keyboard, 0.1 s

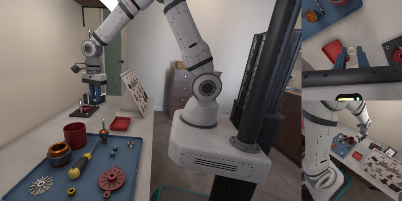R -253 217 645, 0 100 1, -90 -1 43, 23. Base. Camera 1164, 2 31 95, 100 -6 0

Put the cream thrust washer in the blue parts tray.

> d13 s14 x3
